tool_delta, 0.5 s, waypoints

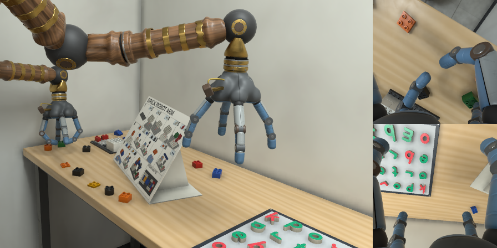R 124 272 892, 0 100 0, -9 0 100, 195, tips 0 -110 179, 109 0 179, 0 109 179, -109 0 179. L -487 485 1444, 10 97 -22, -90 0 -43, 29, tips 0 24 163, 146 0 157, 0 -24 163, -146 0 157. Base. Camera 540, 1 25 97, 100 -5 0

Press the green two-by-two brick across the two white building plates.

R500500500t500500500 L510468506500499500499t500500501i501500500m500500500r500500500 B500500500
